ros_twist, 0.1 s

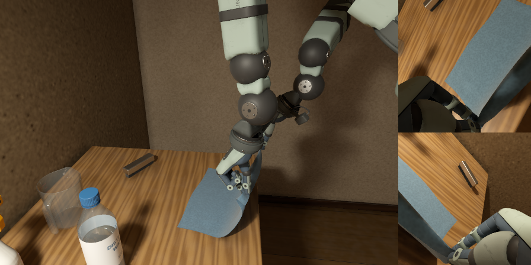R 395 113 122, 0 1 -100, 85 53 0, 0, tips 12 35 106, 14 45 106, 5 38 53, -9 36 47. L 287 284 120, -35 -21 -91, -78 -48 41, 0, tips 9 -33 105, 14 -43 105, 5 -38 53, -9 -36 46. Camera -45 641 504, 72 -52 -45, -60 -80 -2

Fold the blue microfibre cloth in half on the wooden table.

right_twist: {linear: {x: 0.082, y: 0.049, z: -0.018}, angular: {x: 0.00, y: 0.00, z: 0.00}}
right_gripper: {position: 0.000}
right_thumb: {thumb_x: 0.000, thumb_y: 0.000, thumb_z: 0.000}
right_index: {index_x: 0.000, index_y: 0.000, index_z: 0.000}
right_middle: {middle_x: 0.000, middle_y: 0.000, middle_z: 0.000}
right_ring: {ring_x: 0.000, ring_y: 0.000, ring_z: 0.000}
left_twist: {linear: {x: 0.083, y: 0.050, z: -0.018}, angular: {x: -0.04, y: 0.06, z: 0.00}}
left_gripper: {position: 0.000}
left_thumb: {thumb_x: 0.000, thumb_y: 0.000, thumb_z: 0.000}
left_index: {index_x: 0.000, index_y: 0.000, index_z: 0.000}
left_middle: {middle_x: 0.000, middle_y: 0.000, middle_z: 0.000}
left_ring: {ring_x: 0.000, ring_y: 0.000, ring_z: 0.000}
